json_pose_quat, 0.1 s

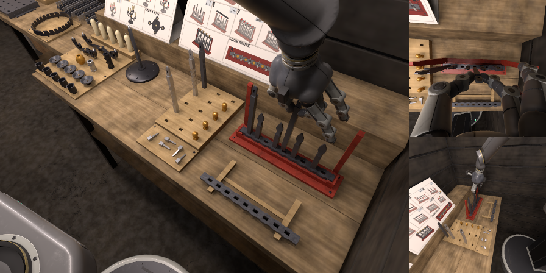R 631 -275 224, 29 -11 -95, -20 -98 5, 7, tips 0 -17 175, 30 95 176, 0 13 177, -30 95 176. Base. Camera 170 -303 668, 52 33 -79, 47 -88 -6
{"arm": {"position": [0.631, -0.275, 0.224], "rotation": [0.042, 0.983, -0.097, 0.153], "gripper": 0.007, "thumb": [0.000, -0.017, 0.175], "index": [0.030, 0.095, 0.176], "middle": [0.000, 0.013, 0.177], "ring": [-0.030, 0.095, 0.176]}, "base": [0.000, 0.000, 0.000]}

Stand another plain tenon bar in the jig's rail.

{"arm": {"position": [0.633, -0.276, 0.222], "gripper": 0.000, "thumb": [0.000, 0.004, 0.164], "index": [0.030, 0.095, 0.177], "middle": [0.000, -0.020, 0.158]}}
